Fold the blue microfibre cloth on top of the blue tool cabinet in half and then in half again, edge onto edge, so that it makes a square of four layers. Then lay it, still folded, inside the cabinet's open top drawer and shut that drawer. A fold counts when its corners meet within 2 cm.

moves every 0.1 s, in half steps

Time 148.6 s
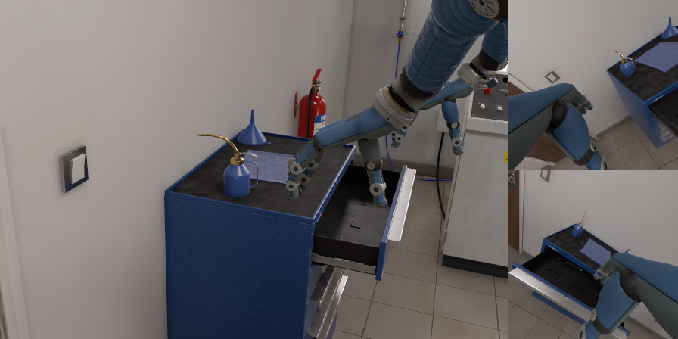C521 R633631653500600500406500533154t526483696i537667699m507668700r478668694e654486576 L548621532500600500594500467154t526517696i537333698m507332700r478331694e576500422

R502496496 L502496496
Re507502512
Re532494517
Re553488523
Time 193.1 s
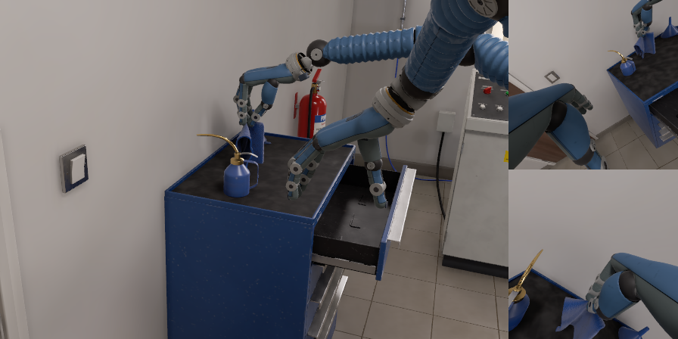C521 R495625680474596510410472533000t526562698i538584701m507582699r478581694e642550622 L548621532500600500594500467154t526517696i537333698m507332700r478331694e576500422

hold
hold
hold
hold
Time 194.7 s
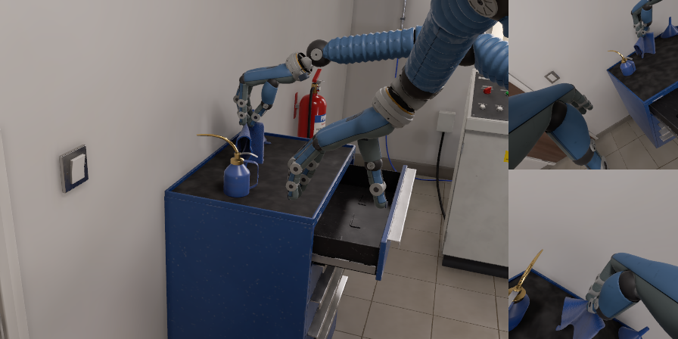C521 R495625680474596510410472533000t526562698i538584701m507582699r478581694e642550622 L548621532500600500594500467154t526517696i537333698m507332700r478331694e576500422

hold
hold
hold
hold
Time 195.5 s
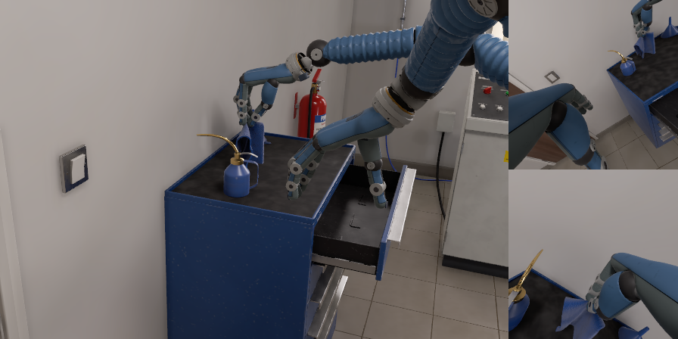C521 R495625680474596510410472533000t526562698i538584701m507582699r478581694e642550622 L548621532500600500594500467154t526517696i537333698m507332700r478331694e576500422

hold
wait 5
R513510491500498500500
R524528487
R542540482
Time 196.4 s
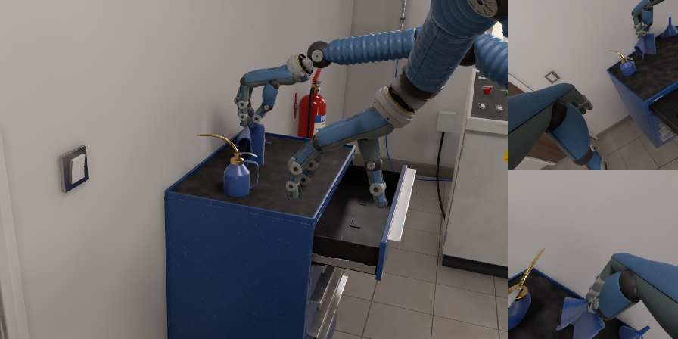C521 R496627680474596509409473532000t526562698i538584701m507582699r478581694e643550623 L548621532500600500594500467154t526517696i537333698m507332700r478331694e576500422

R552538478
R562530476
R565522473
R566520471
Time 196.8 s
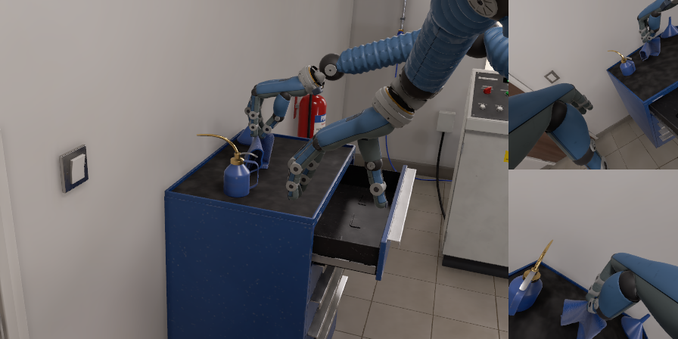C521 R505634677473596510410471532000t526562698i538584701m507582699r478581694e652544626 L548621532500600500594500467154t526517696i537333698m507332700r478331694e576500422

R565520469
R563524470
R563526470
R560530471
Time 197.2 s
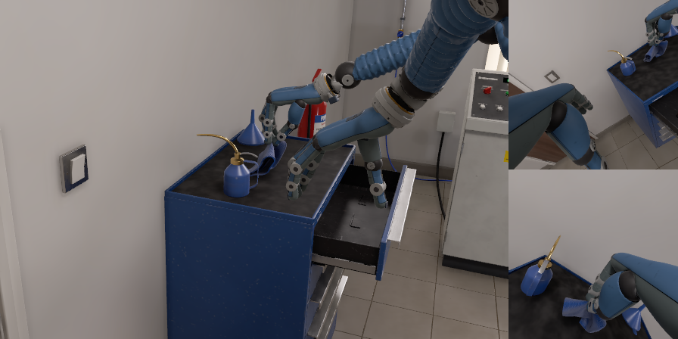C521 R517639673472595510410470532000t526562698i538584701m507582699r478581694e658534624 L548621532500600500594500467154t526517696i537333698m507332700r478331694e576500422

R558534470
R555538468
R555540468
R555544468
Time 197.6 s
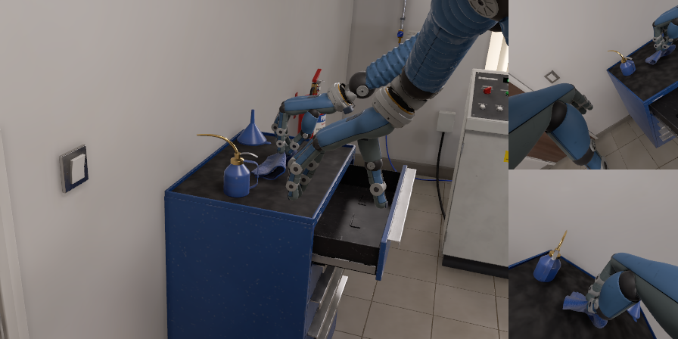C521 R527645670472595510410470532000t526562698i538584701m507582699r478581694e657526620 L548621532500600500594500467154t526517696i537333698m507332700r478331694e576500422

R553544472e485498491
R548540474e485506495
R539532478e487510499
R524520482e494516508
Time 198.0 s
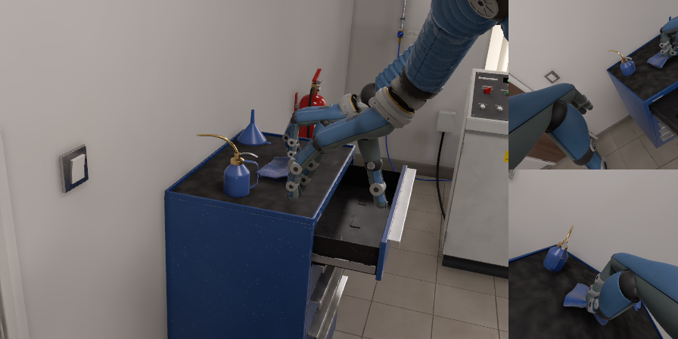C521 R536652667472596510410471532000t526562698i538584701m507582699r478581694e655522616 L548621532500600500594500467154t526517696i537333698m507332700r478331694e576500422

Re497520512
R502500490
hold
R503496495499500497500
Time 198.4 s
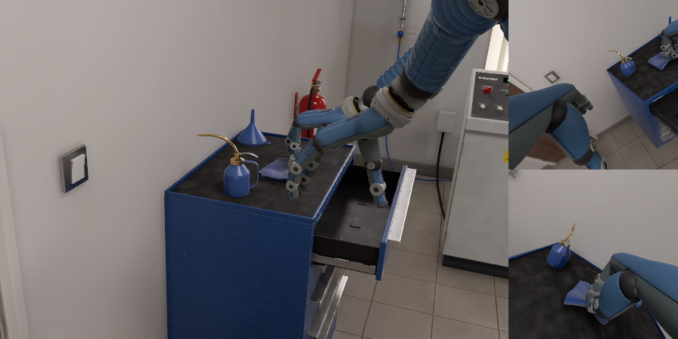C521 R537654666474596509410472532000t526562698i538584701m507582699r478581694e654522615 L548621532500600500594500467154t526517696i537333698m507332700r478331694e576500422

hold
hold
hold
R517510488
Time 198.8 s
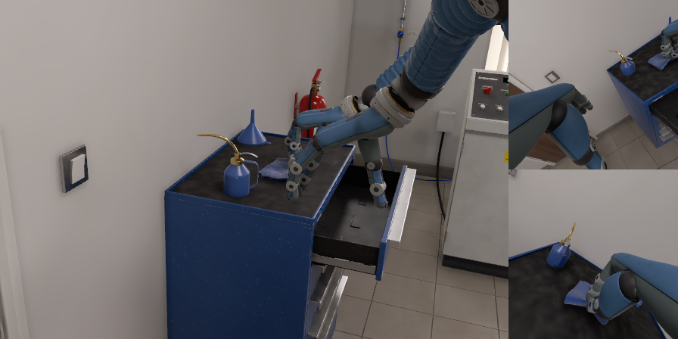C521 R537654666475596509409473532000t526562698i538584701m507582699r478581694e655522616 L548621532500600500594500467154t526517696i537333698m507332700r478331694e576500422

R531522481
R541532477
R538528480501500503500
R525520485
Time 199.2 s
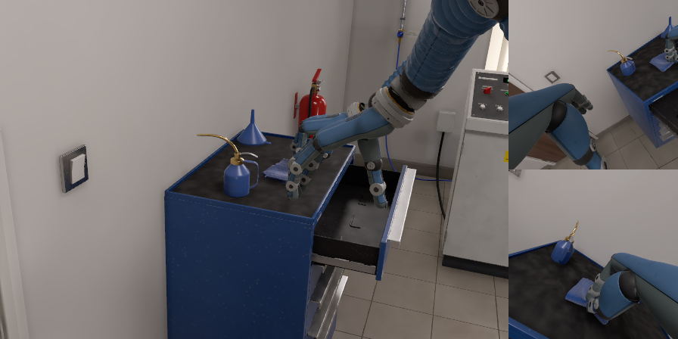C521 R543658664473596509410472532000t526562698i538584701m507582699r478581694e653520614 L548621532500600500594500467154t526517696i537333698m507332700r478331694e576500422

hold
R503500495
hold
hold
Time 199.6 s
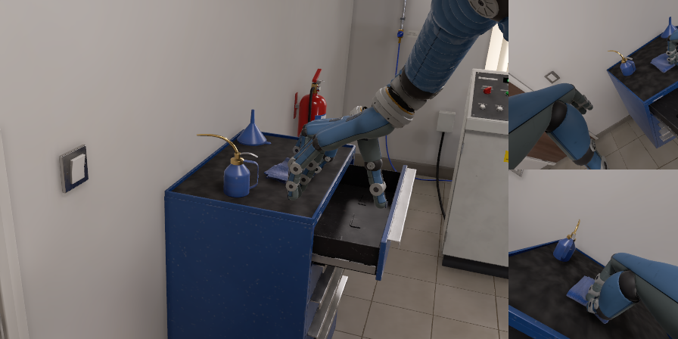C521 R544660663473596509410472532000t526562698i538584701m507582699r478581694e652521614 L548621532500600500594500467154t526517696i537333698m507332700r478331694e576500422

R503494495
hold
Rt504531488i498480492m500495497r500502500
Rt502513494i499495496m500504499r500509500
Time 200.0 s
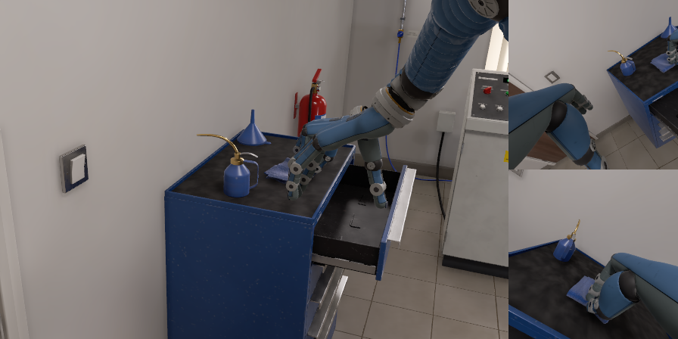C521 R544660663473596509410472532000t526562698i537585701m507583699r478582694e653521614 L548621532500600500594500467154t526517696i537333698m507332700r478331694e576500422

Rt501494499i500512500m500515501r500516500
Rt501486500i500515499m500516501r500511499
Rt501483501i500515499m500515501r500512500
Rt500490501i500508499m500506500
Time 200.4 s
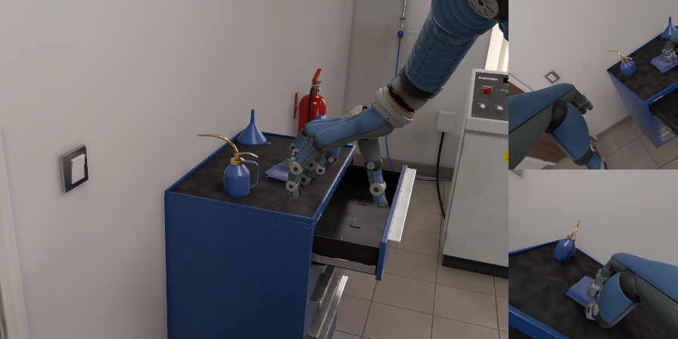C521 R544660663473596509410472532026t526549698i537601700m507601699r478599693e653521614 L548621532500600500594500467154t526517696i537333698m507332700r478331694e576500422

Rt500497500i500502500
Rt500501500m500499500
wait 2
R502480496t500499500m500501500r500501500
R502464496
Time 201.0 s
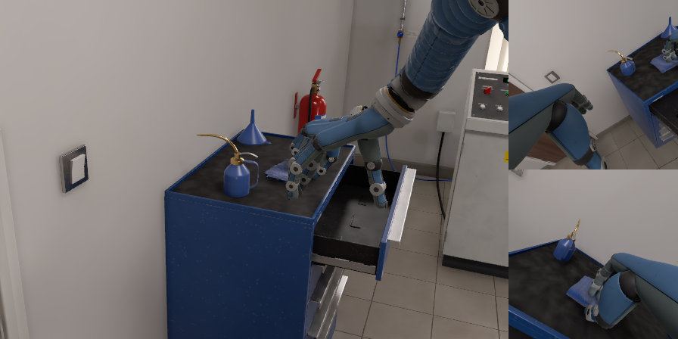C521 R544660663474596509410472532027t526549698i537601700m507601699r478602694e653520614 L548621532500600500594500467154t526517696i537333698m507332700r478331694e576500422

R500452496i500501500
R503456495
R501470494
hold
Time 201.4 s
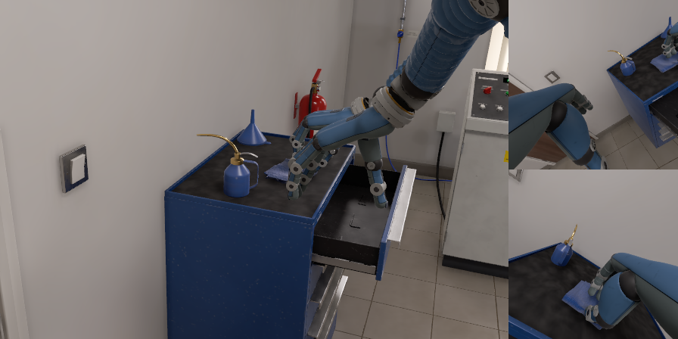C521 R544653663474596509410472532029t526548698i537602700m507602699r478603694e657517613 L548621532500600500594500467154t526517696i537333698m507332700r478331694e576500422

R500494496
hold
hold
hold
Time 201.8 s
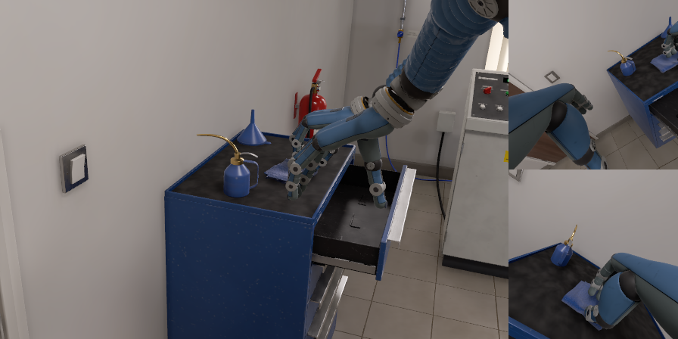C521 R544653663474596509410472532029t526548698i537602700m507602699r478603694e657517613 L548621532500600500594500467154t526517696i537333698m507332700r478331694e576500422

hold
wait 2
R502496496
hold
hold
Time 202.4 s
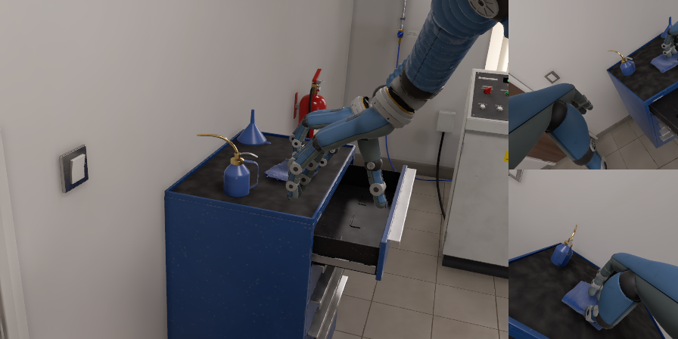C521 R544652663474596509410472532029t526548698i537602700m507602699r478603694e657517613 L548621532500600500594500467154t526517696i537333698m507332700r478331694e576500422

R488492501498504495500t500502500i500498500r500498500
R474492508495508487500t501510498i500494498m500497499
R451490515492514479500t500503500i500498500m500499500
R439490522490518473500t501510497i500494498m500496499
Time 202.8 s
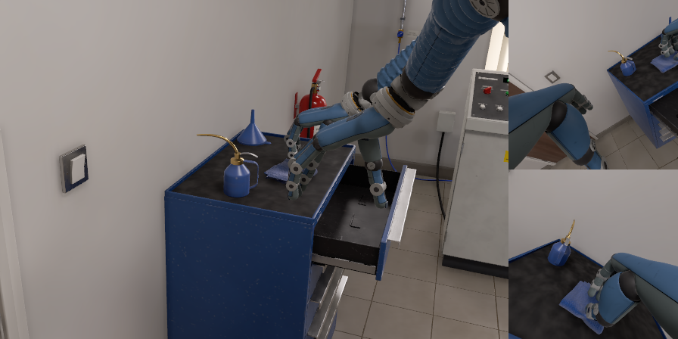C521 R539652665483598507409482538020t527553697i537598699m507600699r478601694e656519614 L548621532500600500594500467154t526517696i537333698m507332700r478331694e576500422

R435492525489520475500t500499500i500501500m500500501
R440496525491518481500t501507498i500497499m500498499
R453506520494512489500t499496501i500503501m500501500
R461514513498508495500t500503500i500498500m500499500
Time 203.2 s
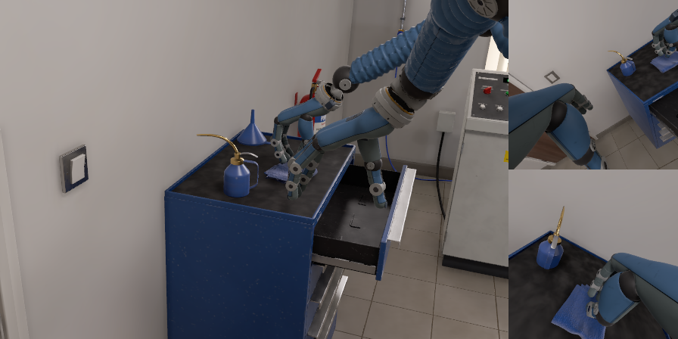C521 R530653669498600500412498547016t527556696i537597699m507599699r478601694e650530618 L548621532500600500594500467154t526517696i537333698m507332700r478331694e576500422

R472522509t499492502i500503501m500501501
R476526504
R479528503i500503501
R481526502503500504500t500498501
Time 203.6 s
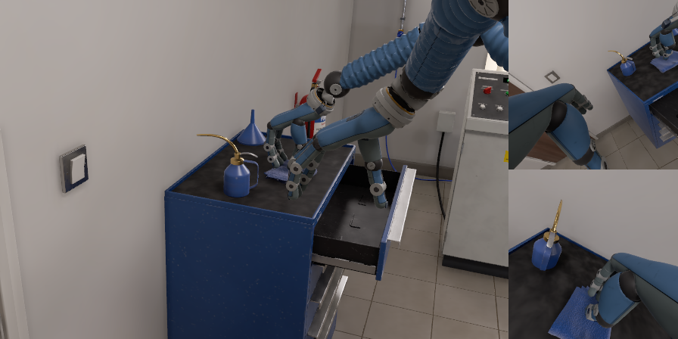C521 R525658671499600501413498548024t526550697i537600700m507599699r478601694e645536618 L548621532500600500594500467154t526517696i537333698m507332700r478331694e576500422

R488518501
hold
hold
Rm500502501
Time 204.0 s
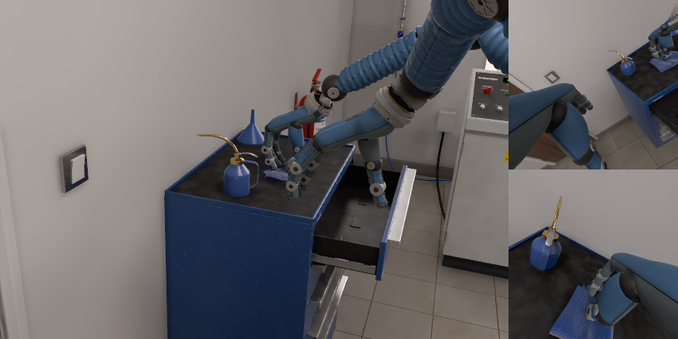C521 R524660671498600501413498549023t526550698i537600700m507599699r478601694e643538618 L548621532500600500594500467154t526517696i537333698m507332700r478331694e576500422

hold
hold
R503500495
Rm500502501
R503500495
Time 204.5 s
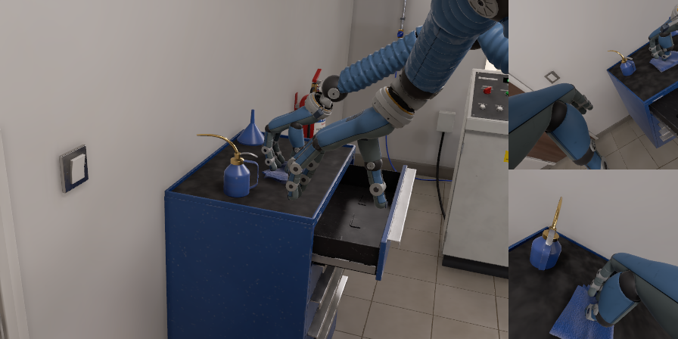C521 R524661671498600501413497549023t526550698i537600700m507599699r478601694e642538618 L548621532500600500594500467154t526517696i537333698m507332700r478331694e576500422

Rm500503501
hold
hold
Rt500499500
hold
R503500495
R503502495
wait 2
